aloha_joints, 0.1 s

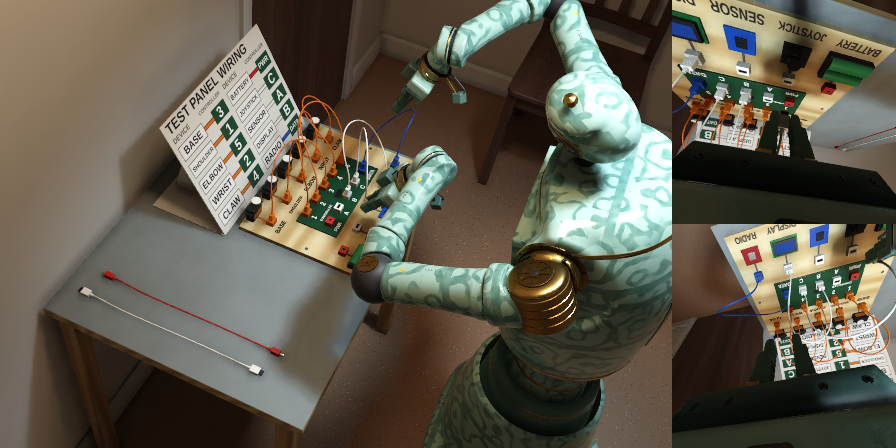R joints 130 56 -111 124 106 -88 95, 517 -242 251, 42 0 -91, 1 100 0, 23. L joints 76 4 -84 104 74 -129 135, 496 -51 112, 58 2 -81, -1 100 2, 15. Torso joints 228. Base. Camera 176 1117 1433, 21 -62 -76, -91 -41 9
[1.320, 0.065, -1.467, 1.811, 1.291, -2.248, 2.362, 0.14, 2.268, 0.984, -1.934, 2.163, 1.850, -1.533, 1.657, 0.21, 0.228, 0.000, 0.000, 0.000]

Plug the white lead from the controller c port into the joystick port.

[1.263, 0.071, -1.515, 1.746, 1.130, -2.097, 2.270, 0.00, 2.271, 0.985, -1.933, 2.156, 1.859, -1.539, 1.651, 0.21, 0.228, 0.000, 0.000, 0.000]
